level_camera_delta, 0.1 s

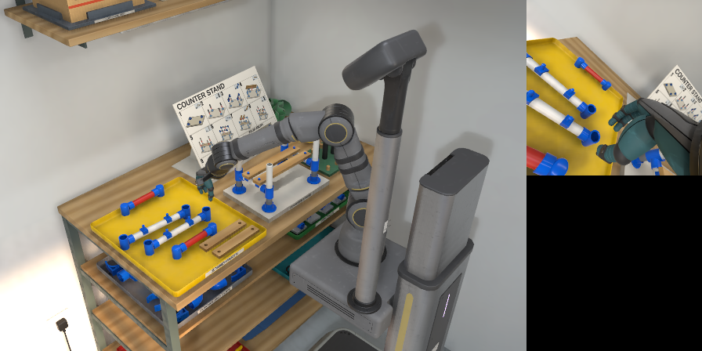R -172 976 1325, 1 100 0, -55 1 83, 34, tips 13 16 104, 18 62 105, 3 63 106. Base. Camera 1097, 0 57 82, 100 0 0

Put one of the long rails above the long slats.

R443526465500484501501t500500500i500500500m500500500 B500500500
